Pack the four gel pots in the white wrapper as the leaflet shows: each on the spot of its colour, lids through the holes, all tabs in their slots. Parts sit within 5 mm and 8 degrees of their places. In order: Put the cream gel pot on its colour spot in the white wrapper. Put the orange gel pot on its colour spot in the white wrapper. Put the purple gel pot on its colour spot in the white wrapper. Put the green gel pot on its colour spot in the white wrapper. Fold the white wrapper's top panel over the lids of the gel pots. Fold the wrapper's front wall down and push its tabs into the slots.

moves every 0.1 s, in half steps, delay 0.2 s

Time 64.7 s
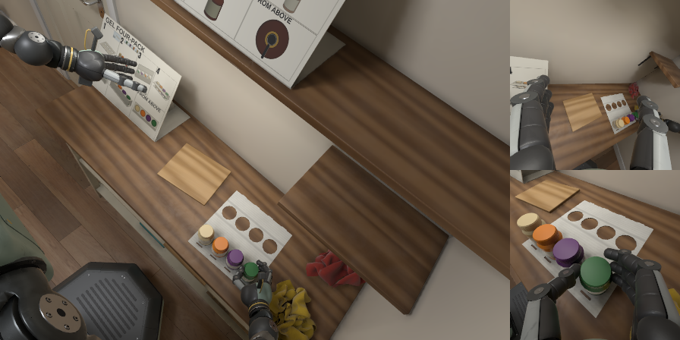C559 R546758305495558581600499507041t500471644i523522645m500530647r477532647e519659204 L447672413586545522543458420126t500576645i523426647m500426647r477426647e309627396

R499504496t500509498m500492498r500490498
Rt500503500m500497500r500497500
Rt500500499m500501500r500501500
Rt500500499i500501500
Ri500502500m500502500r500501500
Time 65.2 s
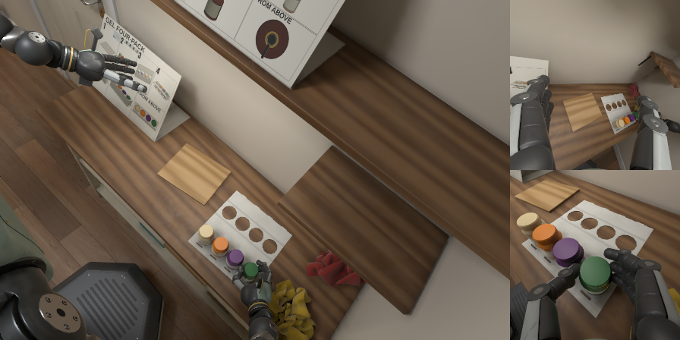C559 R546758305495559581600499507042t500470645i523522645m500530647r477532647e519659204 L447672414586545522543458420126t500576645i523426647m500426647r477426647e309627396

Rt500500499r500501500
Rt500498500i500504500m500503500r500503500
Rt500493501i500510501m500507500r500507500
Rt500489501i500514501m500508500r500508500
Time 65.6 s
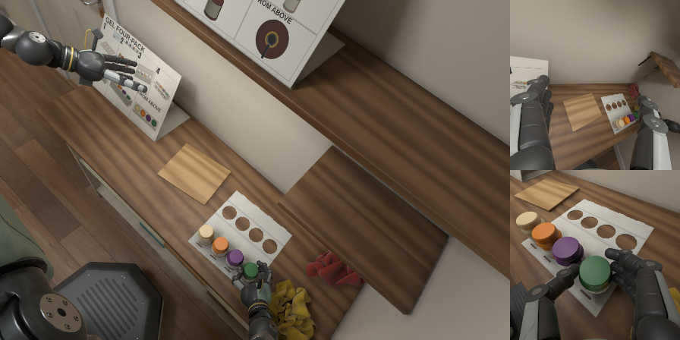C559 R546759305495559581600500507046t500468644i523524645m500531647r477534647e519659204 L447672414586546522543458420126t500576645i523426647m500426647r477426647e309627396

Rt500491501i500512501r500505500
Rt500495501r500501500
Rt500499500i500504500r500499499
R498494500
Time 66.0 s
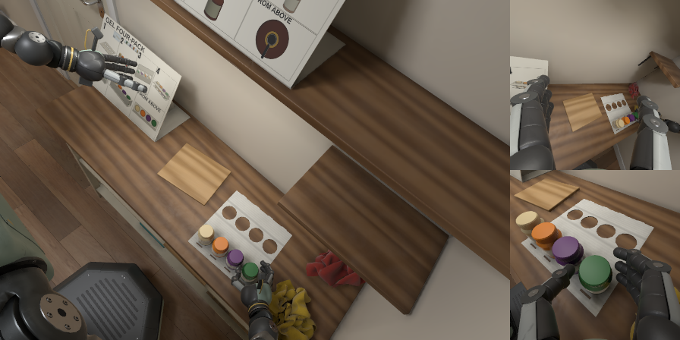C559 R546759305495559581600500507062t500459645i523537646m500539647r477541647e519659204 L447672413586546522543458420126t500576645i523426647m500426647r477426647e309627396

R498476500r500499500
R500456498
R502436500500502500500
R505430503500508500500
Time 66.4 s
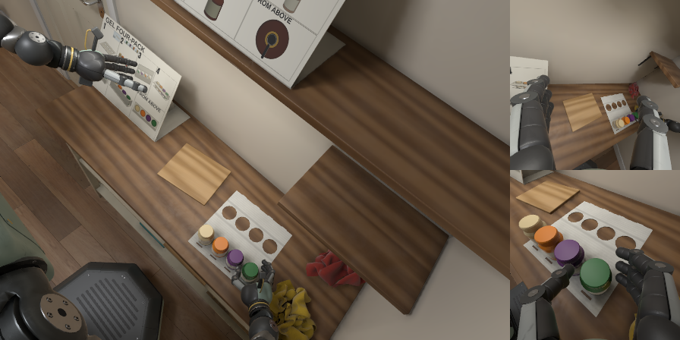C559 R546756305495559581600500507063t500459645i523539646m500539647r477540647e519658203 L447672413586546522543458420126t500576645i523426647m500426647r477426647e309627396

R514452509500520500500
R520486514498528500500
R525504519500532500500
R527512518500534500500
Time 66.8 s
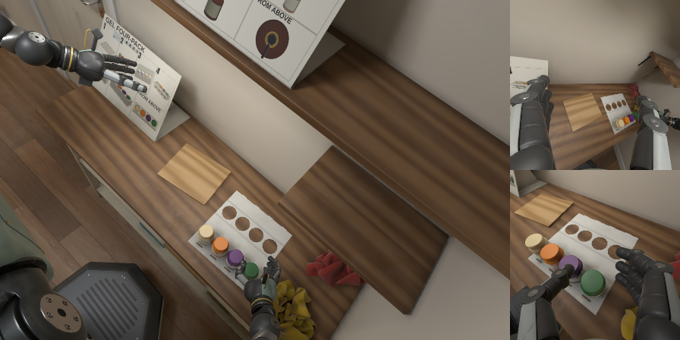C559 R548745306503559580600500496063t500459645i523539646m500539647r477540647e520649199 L447672413586545522543458420126t500576645i523426647m500426647r477426647e309627396

R525514519498534500500
R525514519498534500500
R525514519498536500500e501530520
R525514519498534500500
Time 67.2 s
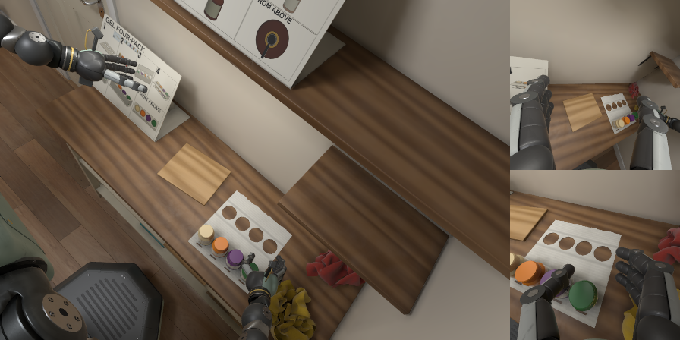C559 R555748311522560577596500472063t500459645i523539646m500539647r477540647e519654200 L447672413586546522543458420126t500576645i523426647m500426647r477426647e309627396

R525512519500534498500
R525512517500532498500
R518510514498526500500
R513506509498518500500
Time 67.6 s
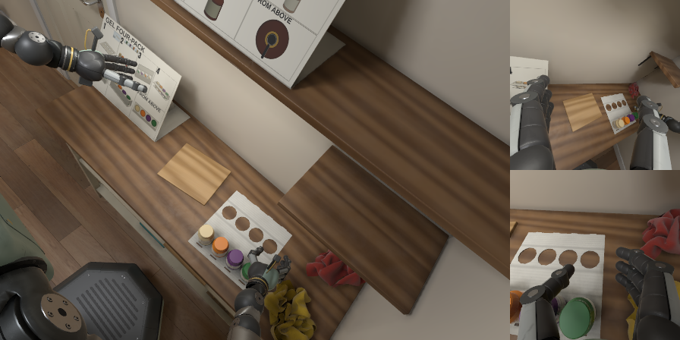C559 R561751315541561568585500448063t500459645i523539646m500539647r477540647e519661205 L447672414586546522543458420126t500576645i523426647m500426647r477426647e309627396

hold
R502500500
hold
hold
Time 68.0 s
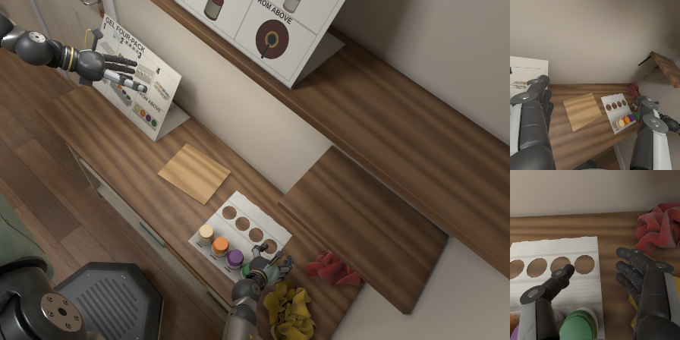C559 R564752317548562562579500439063t500459645i523539646m500539647r477540647e518666208 L447672414586546522543458420126t500576645i523426647m500426647r477426647e309627396

R498498499500502500500
Rt500495502i500510502m500505501r500509501
Rt500484503i500529500m500516502r500526500
Rt500475502i500542495m500527501r500542495
Rt500472499i500544487m500528499r500546487
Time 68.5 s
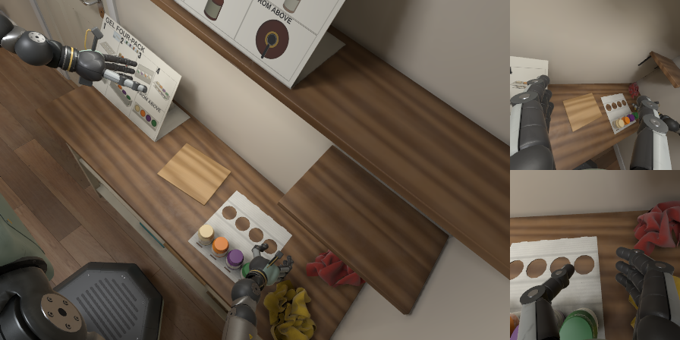C559 R564752317548562562579500438065t500458645i523541647m500540647r477541647e518666208 L447672414586546522543458420126t500576645i523426647m500426647r477426647e309627396

Ri500533485m500519498r500534485
Rt500489498i500517490
Rt500493498i500510493r500512491
Rt500496499i500507494
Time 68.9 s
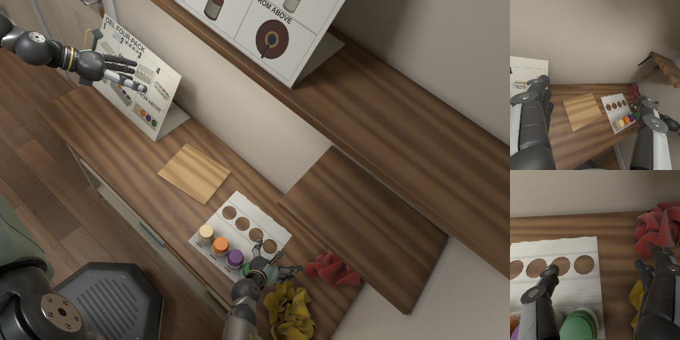C559 R564752317549562562579500438122t500430647i523591638m500571648r477591638e518666208 L447672414586546522543458420126t500576645i523426647m500426647r477426647e309627396

hold
Re491514496
Re477528491
R498500499e469536489
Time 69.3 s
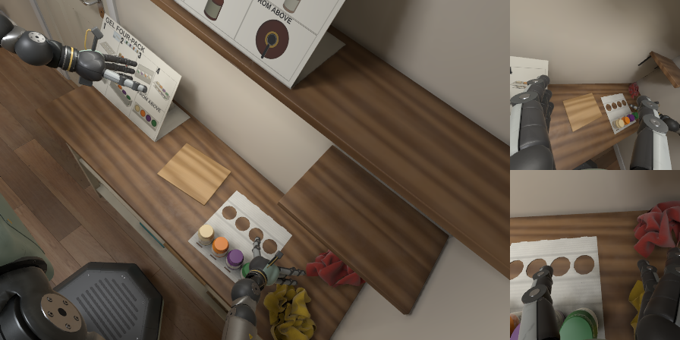C559 R564752317549562562579500438126t500424645i523601630m500573647r477603629e518666208 L447672414586546522543458420126t500576645i523426647m500426647r477426647e309627396

Re465538490
R498500499e461540493
Re457542494
Re456544496
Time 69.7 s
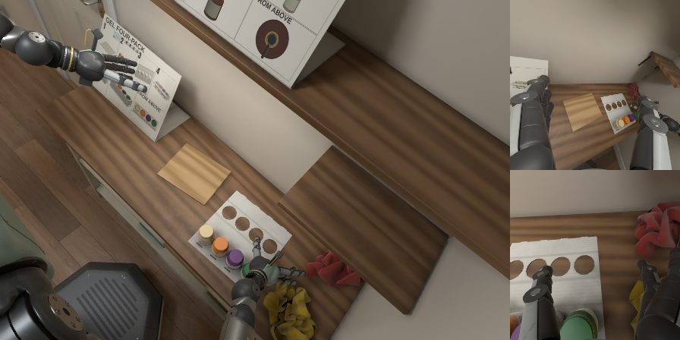C559 R564752317548562562579500438126t500424645i523602629m500573647r477603629e512673206 L447672413586545522543458420126t500576645i523426647m500426647r477426647e309628396

R498500499e451548499
Re448550504
Re445552509
Re442552516
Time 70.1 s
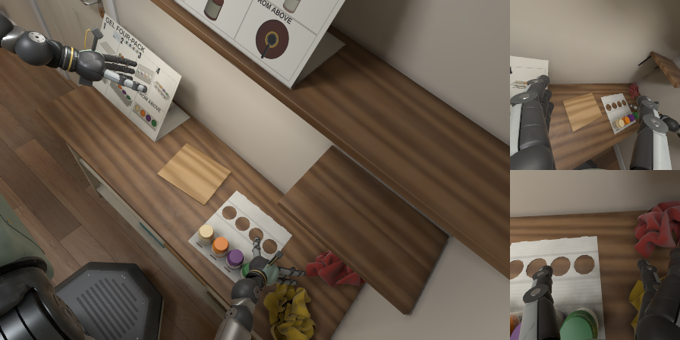C559 R564752317548562562579500439126t500424645i523602629m500573647r477603629e502682205 L447672414586546522543458420126t500576645i523426647m500426647r477426647e309627396

Re442550522
R498500499e439550529
Re440548535
Re440546541
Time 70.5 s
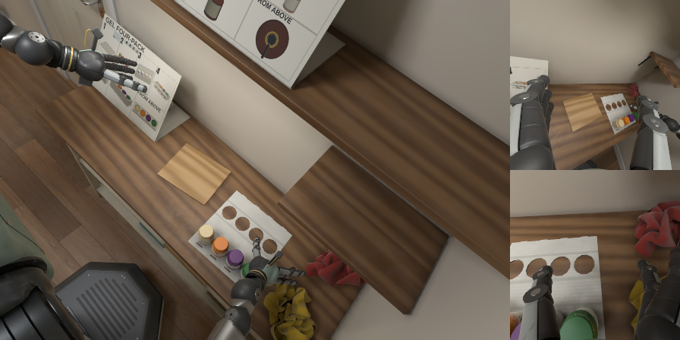C559 R564752317549562562579500438126t500424645i523602629m500573647r477603629e490693207 L447672413586545522543458420126t500576645i523426647m500426647r477426647e309627396

R498498500e442544549
Re443540555
R498498500500500502500e445538561
Re450532565
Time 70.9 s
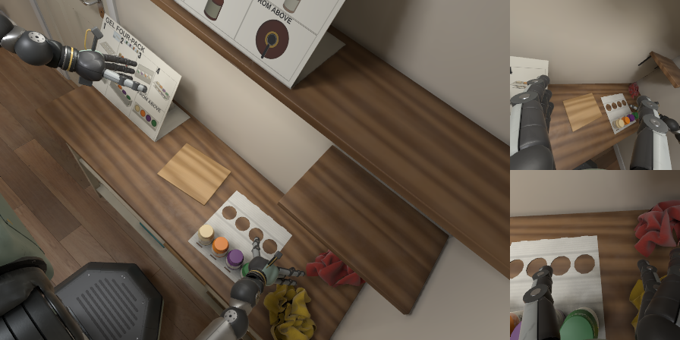C559 R564752317549561562579499438126t500424645i523602629m500573647r477603629e476703216 L447672414586545522543458420126t500576645i523426647m500426647r477426647e309627396

R498498500e451528569
R498498500e456522572
R498500500502498500500e460518571
Re477510549
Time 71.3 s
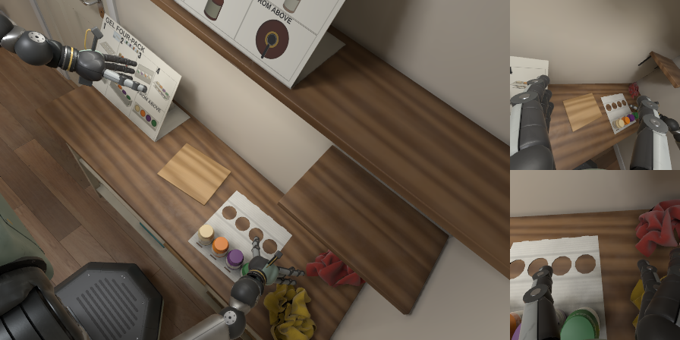C559 R564752317549562562579500438126t500424645i523602629m500573647r477603629e465710229 L447672414586545522543458420126t500576645i523426647m500426647r477426647e309627396

R500500498500500500500
hold
hold
R505508505493500506500t500503500m500499500
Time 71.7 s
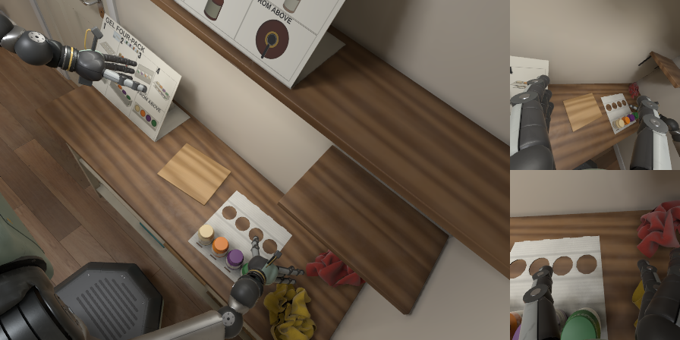C559 R564753317548561562579500439126t500424645i523602629m500573647r477603629e459713240 L447672414586545522543458420126t500576645i523426647m500426647r477426647e309628396

R512520516484500512500t500506500m500495500
R521530526479500517500t500509500m500492500
R523536529476500518500t500510499m500490499
R521532526472500519500t500510499m500490499
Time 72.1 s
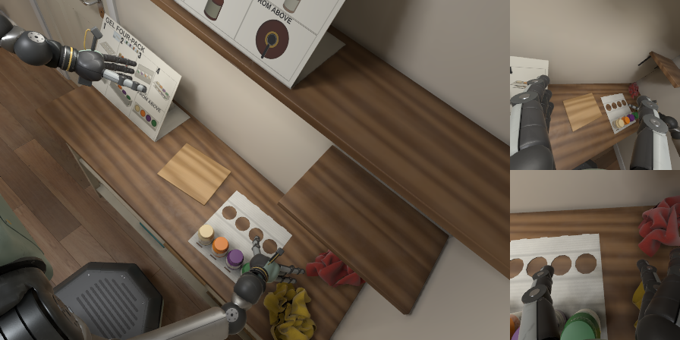C559 R565755318546567559579500439126t500427645i523602629m500571647r477603629e463712242 L447672413586545522543458420126t500576645i523426647m500426647r477426647e309628396

R515526519472500519500t500508499m500490499
R511520510472502519500t500507500m500490500
R505516505470502520500t500506500m500490500
R503512503470500520500t500506500m500489500
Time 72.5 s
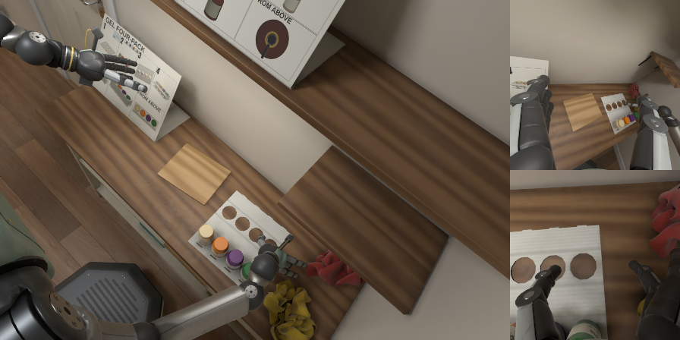C559 R570763324535583544579499438102t500439645i523602629m500558647r477603629e476710250 L447672414586546522543458420126t500576645i523426647m500426647r477426647e309628396

R503512503471500517500t500507500m500488496
R501514504471500517500t500508500m500488491
R503514503471502517500t500509500m500489487
R503512503471502517500t500509497m500490488
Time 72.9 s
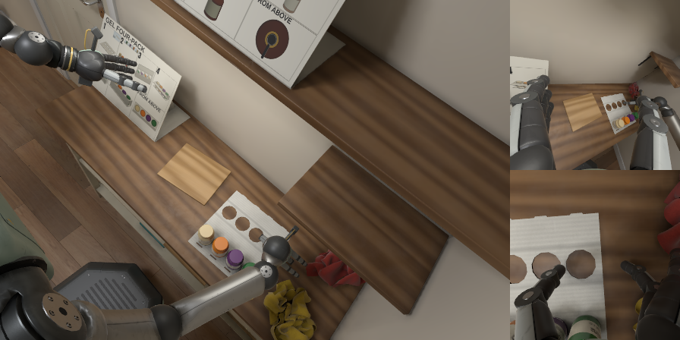C559 R570767325523594524578497438082t500445645i523602629m500545646r477603629e486706259 L447672414586545522543458420126t500576645i523426647m500426647r477426647e309628395

R501512504471500517500t500509494m500490492
R500508502479500513500t500509491m500490497
R502504500484500510500t500509488m500494499
R499502496t500509489m500495500
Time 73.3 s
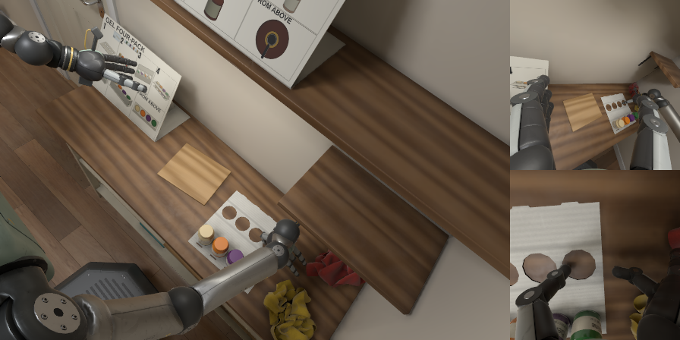C559 R571771326510599503578494438057t500455643i523602629m500530631r477603629e497698269 L447672414586545522543458420126t500576645i523426647m500426647r477426647e309628395

Rt500510492m500497500
Rt500508496
Rt500507499
Rt500506501m500499500
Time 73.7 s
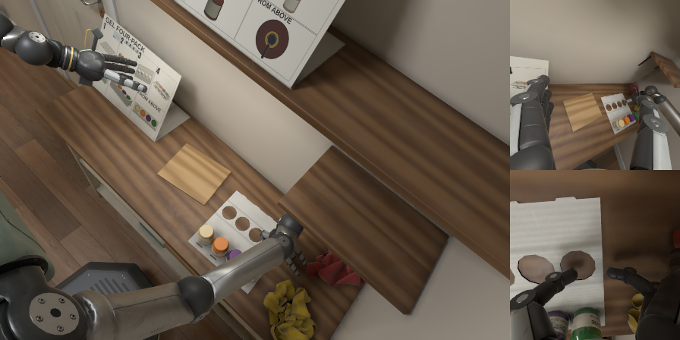C559 R571772325505600496579493439038t500468630i523602629m500523631r477603629e501694273 L447672414586545522543458420126t500576645i523426647m500426647r477426647e309627395

R500500500500502500500t500505500i500500501m500497499
R505506497500510500500t500500501m500499500
R506514492500516500500t500499500
R504518493500512500500t500504498i500497503m500492497r500498502
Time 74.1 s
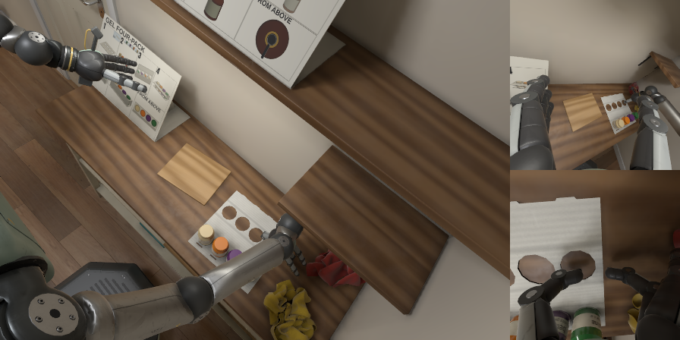C559 R571772326505600496578493438029t500475629i523603629m500521630r477603629e501694273 L447672414586545522543458420126t500576645i523426647m500426647r477426647e309627395

R501516496502506500500t500502500i500500499m500501500r500499500
hold
R499502496r500502498
Ri500502498r500502498
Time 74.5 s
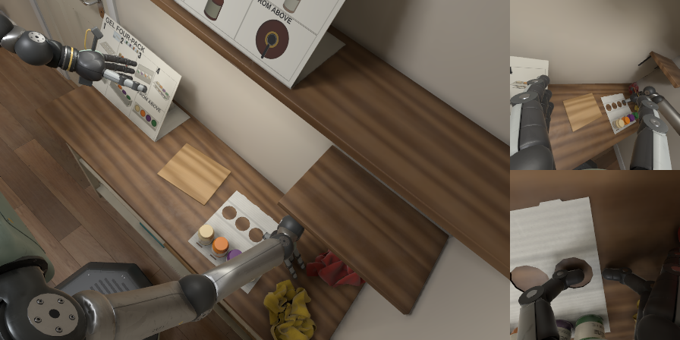C559 R572775325505600496573493432022t500477628i523602630m500517629r477602630e502693274 L447672414586545522543458420126t500576645i523426647m500426647r477426647e309627395

Ri500502498
Rt500501501i500504497m500499500r500503497
Rt500505501m500495500
hold
Rm500495501
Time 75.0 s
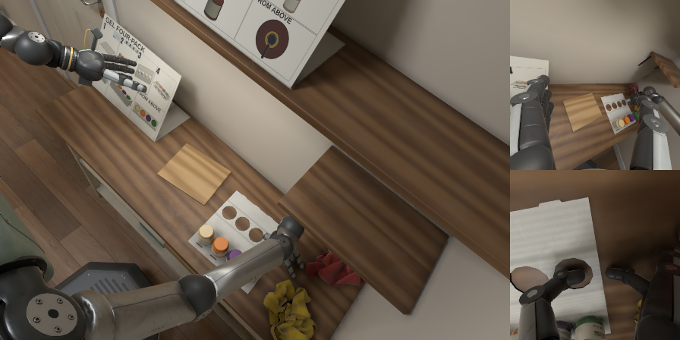C559 R572775325505600496573494432026t500477628i523599633m500521630r477599633e502693274 L447672414586545522543458420126t500576645i523426647m500426647r477426647e309627395

Rt500503501m500495501
Rm500495500
Rt500502501m500494500
Rt500503500m500494499
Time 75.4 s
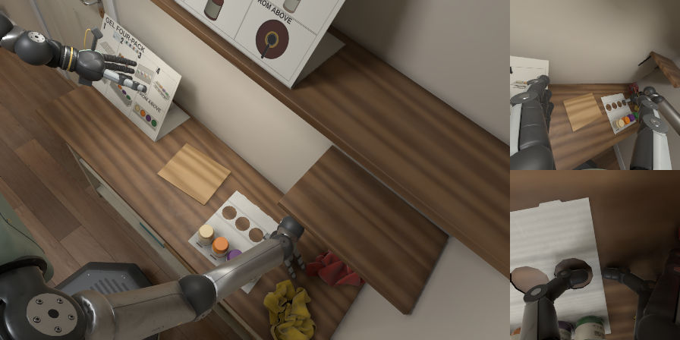C559 R572775325505600496573494432016t500482628i523602629m500515631r477599633e502693274 L447672414586545522543458420126t500576645i523426647m500426647r477426647e309628395

Rt500504500m500500499
Rt500504500
Rt500504500
Rt500503501
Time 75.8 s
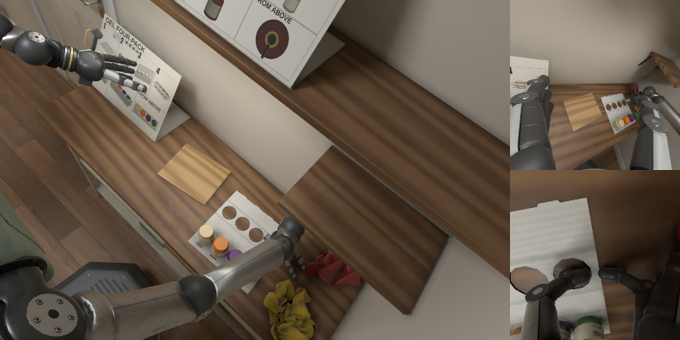C559 R573775325505600496573494431010t500485628i523603629m500512631r477599633e502693274 L447672414586545522543458420126t500576645i523426647m500426647r477426647e309628395

Rt500503501
Rt500503501
Rt500503501
Rt500499500i500499500m500497499
R499502496t500501498i500497503m500494497r500502499
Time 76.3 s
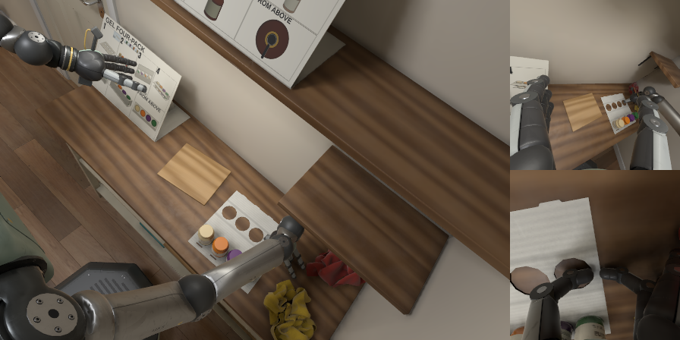C559 R572775325505600496573493432007t500489629i523603629m500514631r477599633e502693274 L447672414586545522543458420126t500576645i523426647m500426647r477426647e309628395

Rt500503497i500494505m500491495r500498502
Ri500494505r500494504
Ri500494505m500492496r500494505
Ri500494505r500494505
Ri500493505r500493504
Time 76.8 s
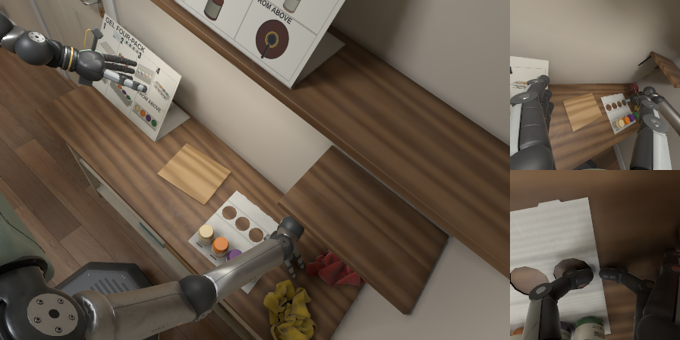C559 R572775325505600496573493432007t500489628i523597634m500513630r477597634e502693274 L447672414586545522543458420126t500576645i523426647m500426647r477426647e309628395

Rr500495504
Rt500505497m500490495r500495504
R497496497507500494500t500508496i500495503m500486492r500493504
R497488497516500488500t500508495i500494504r500497502
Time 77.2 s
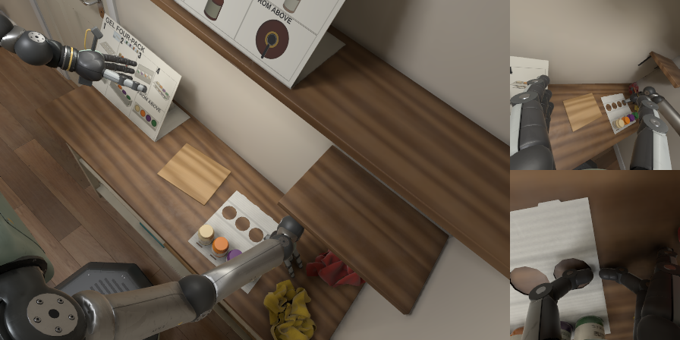C559 R572775325506600496573493432007t500489628i523592638m500513630r477592638e502693274 L447672414586545522543458420126t500576645i523426647m500426647r477426647e309627395

R497484495520500487500t500509495i500494504m500485491
R497482495521502487500i500495503
R495480495521502485500i500498501
R494480493521500485500e467524458
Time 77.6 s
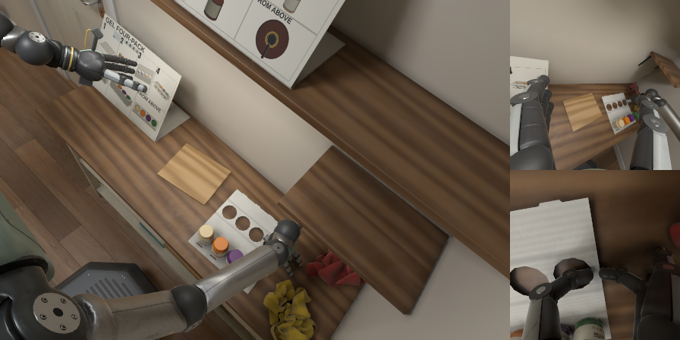C559 R572773325513599504573493431006t500489628i523587641m500513631r477587641e496699268 L447672414586545522543458420126t500576645i523426647m500426647r477426647e309628395

R494478493523500484500i500499500e465522457
R494478491524502482500
R493476489526502479500i500497501
R490474486526502479500i500496502
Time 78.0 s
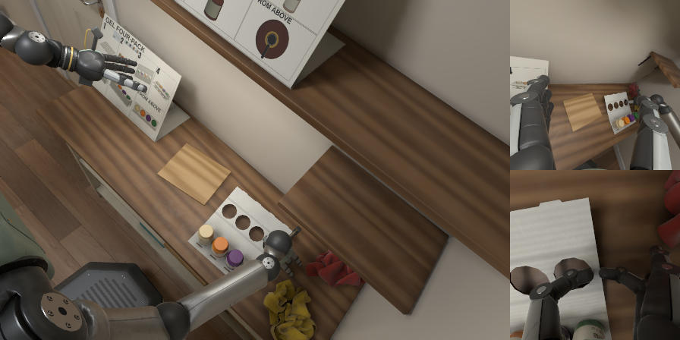C559 R572769324524595520572496431006t500489629i523584643m500513631r477587641e488705259 L447672414586545522543458420126t500576645i523426647m500426647r477426647e309627395

R488472482528502479500
R485470481528502479500i500496502
R484472477528500479500
R482474476528500479500
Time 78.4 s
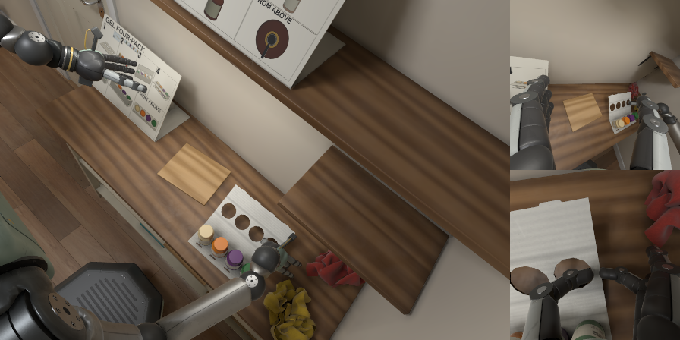C559 R570764322539584537571498430006t500489629i523580644m500513631r477587642e477710248 L447672414586545522543458420126t500576645i523426647m500426647r477426647e309627395

R479478474528502479500e443506450
R477480473528502479500
R477484471527500477500
R477486471528500479500
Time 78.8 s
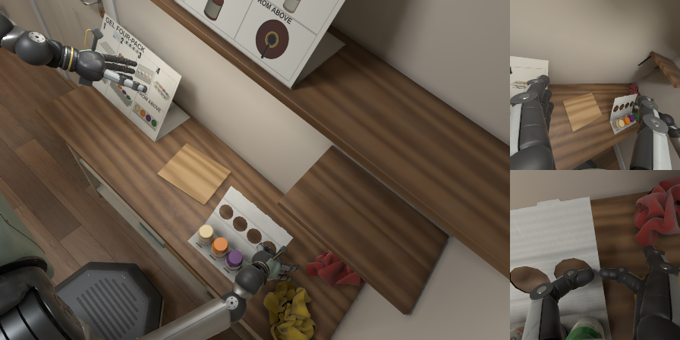C559 R567758318551568553571501430006t500490629i523578645m500513631r477587642e464712237 L447672414586546522543458420126t500576645i523426647m500426647r477426647e309627395

R477490473526502479500
R479494474522502482500
R486496485514500490500
hold
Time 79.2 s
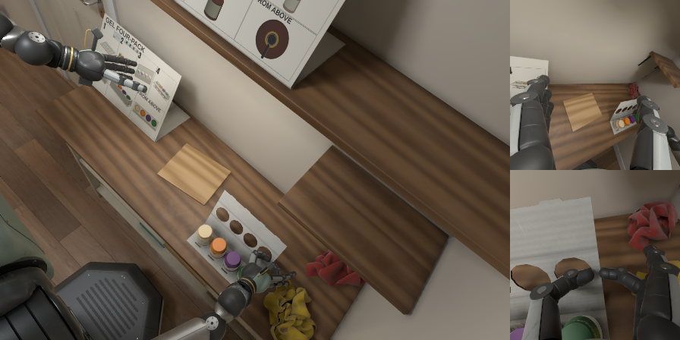C559 R562754312561547564571503430006t500490629i523578645m500513631r477587642e452711229 L447672414586545522543458420126t500576645i523426647m500426647r477426647e309628396

hold
hold
Rt500506498m500487494r500501499
Rt500494509i500499500m500501507
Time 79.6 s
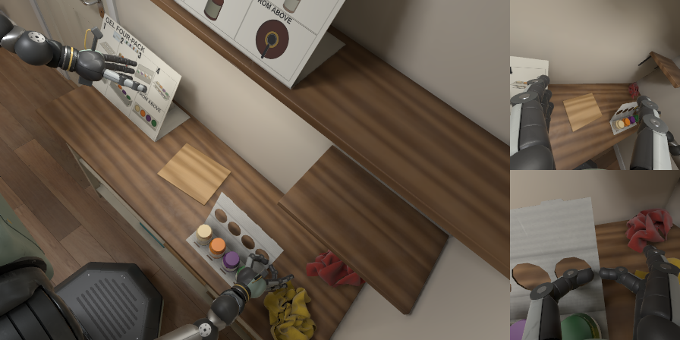C559 R561754311562540567572504431006t500489629i523578645m500513631r477587642e449711228 L447672414586545522543458420126t500576645i523426647m500426647r477426647e309628396

Rt500466519i500497500m500529518r500495502
Rt500442516i500497501m500549518r500492503
Rt500446508m500551508r500495501
Rt500461498m500535498r500498500
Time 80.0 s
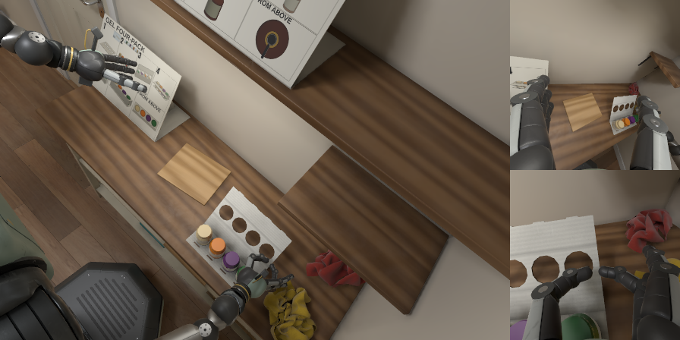C559 R561753311563540567572504430018t500482638i523576646m500518640r477582644e449711228 L447672414586545522543458420126t500576645i523426647m500426647r477426647e309628396

Rm500519496
Rt500491497m500509497r500499499
Rt500495498
Rt500491495i500500499r500503498
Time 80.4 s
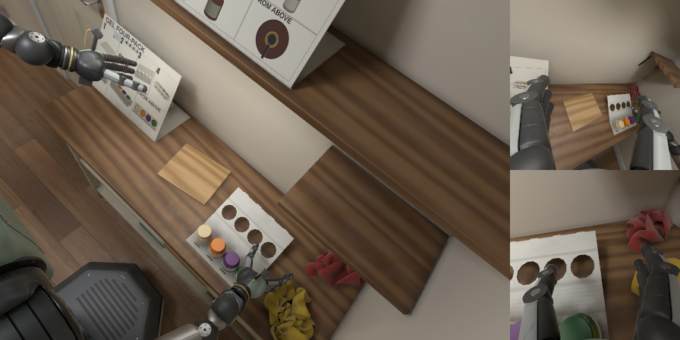C559 R561754311562540567572504430124t500428647i523574646m500570648r477575647e449711228 L447672414586545522543458420126t500576645i523426647m500426647r477426647e309628396

Rt500486492i500490503m500490503r500490503
Rt500486491
Rt500488492i500490503m500490503
Ri500490503m500490503r500490503
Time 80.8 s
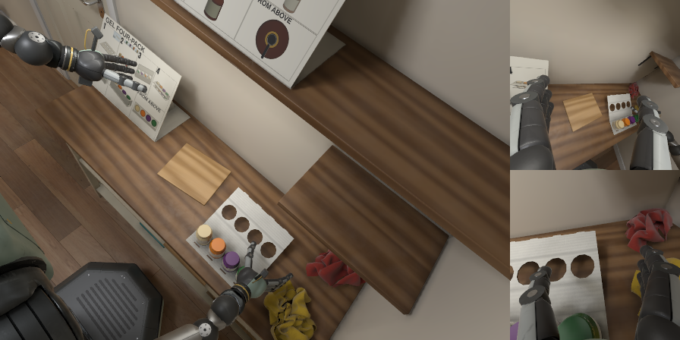C559 R561754311562540567572504430126t500420642i523572647m500572647r477574646e449711228 L447672414586545522543458420126t500576645i523426647m500426647r477426647e309628396

Ri500490502m500490502r500490502
Ri500490502m500490502r500490502
Ri500490502m500490502r500490502
Ri500490501m500490501r500490501
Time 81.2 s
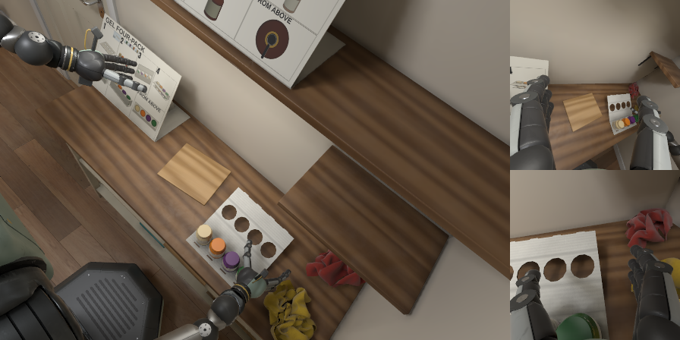C559 R561754311562540567572504430126t500409635i523559651m500558651r477560651e449711228 L447672414586545522543458420126t500576645i523426647m500426647r477426647e309628396

Rt500501501i500490501m500490501r500490501
Ri500490501m500490501r500490501
Ri500490500m500490500r500490500
Rt500500501i500490500m500490500r500490500
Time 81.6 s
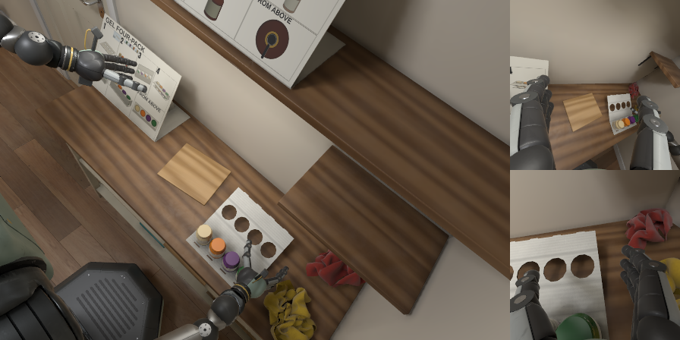C559 R561754311562540567572504430121t500408635i523547652m500547653r477548652e449711228 L447672414586545522543458420126t500576645i523426647m500426647r477426647e309628396

Ri500490500m500490500r500490500
Rt500499499i500490499m500490499r500490499
R501500496t500496497i500490499m500490499r500490499
Ri500490499m500490499r500490499
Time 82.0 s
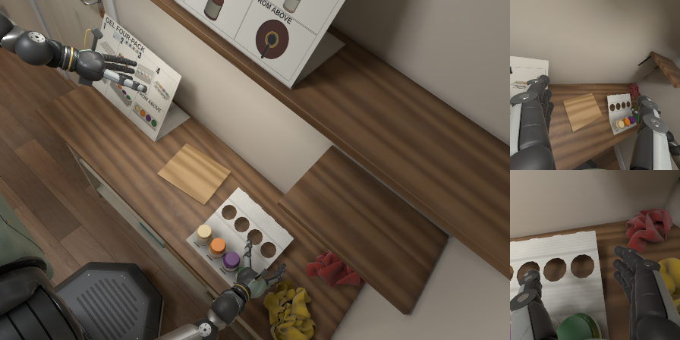C559 R561754311562540567572504430111t500408635i523537653m500536653r477538653e449711228 L447672414586545522543458420126t500576645i523426647m500426647r477426647e309628396

Rt500498498i500490498m500490498r500490498
Rt500498499i500490498m500490498r500490498
Ri500490498m500490498r500490498
R500498498500500498500i500490497m500490497r500490497
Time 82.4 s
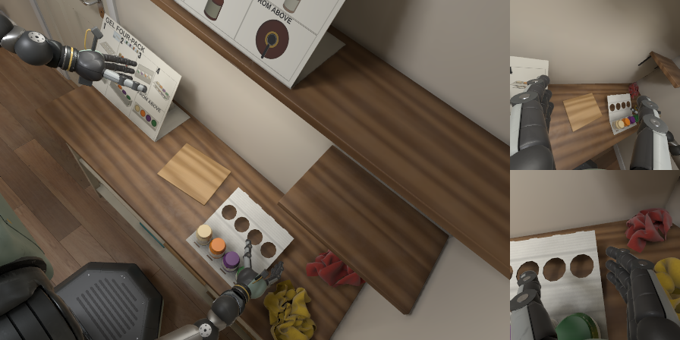C559 R561754310562540567572504430101t500405633i523524651m500523652r477524651e449711228 L447672414586545522543458420126t500576645i523426647m500426647r477426647e309628396

R498496500495496495500t500497498i500490497r500490497
R495492505488492493500m500495498
R495486512481488488500m500496498
R493484514476486485500r500498499
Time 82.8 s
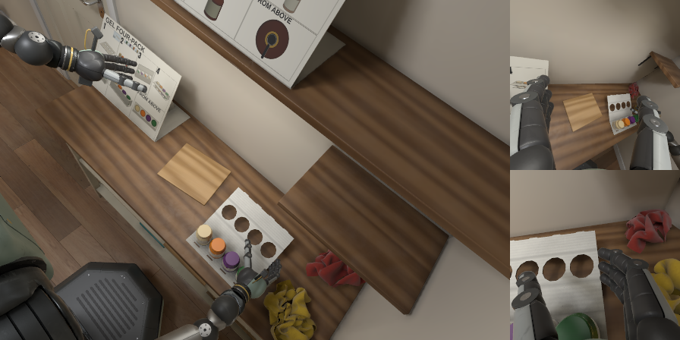C559 R561754311562540567573502431091t500403632i523512648m500512649r477512648e449711228 L447672414586545522543458420126t500576645i523426647m500426647r477426647e309628396

R494482516474484486500t500499499
R492482516473484484500
R494482516473484484500
R492482516472482484500
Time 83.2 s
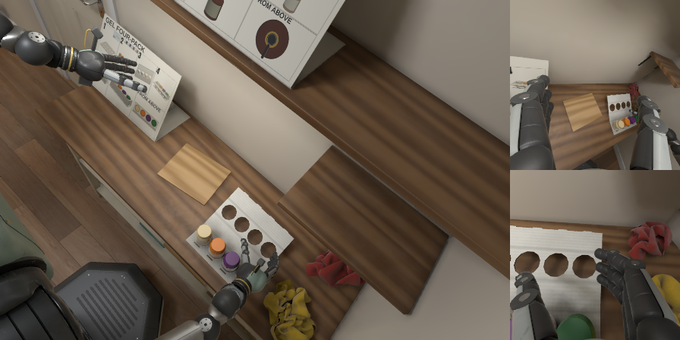C559 R559751314560546566578483440089t500401630i523509647m500508647r477509647e452710225 L447672414586545522543458420126t500576645i523426647m500426647r477426647e309628396

R494482516473482484500
R494482516473484484500
R492482516473484484500
R492480516473484484500
